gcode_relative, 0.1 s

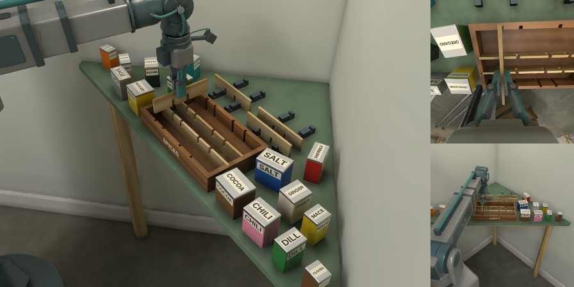R 569 316 109, 0 1 -100, 70 -71 -1, 5. Camera 782 -543 711, -11 74 -66, 99 14 0

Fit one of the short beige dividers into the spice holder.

G91 G1 X-0.5 Y-0.7 Z-2.7 A0.0 B0.0 C0.0 S0.0
